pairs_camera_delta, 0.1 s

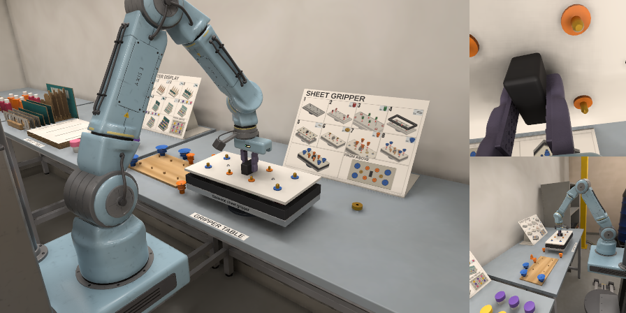R 34 25 1017, 4 93 37, -76 -21 61, 24. Base. Camera 1370, -4 -93 -37

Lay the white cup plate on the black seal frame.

position x=+0 y=+3 z=+1 rotation rx=-0.1 ry=+0.0 rz=-0.2 grip=-12
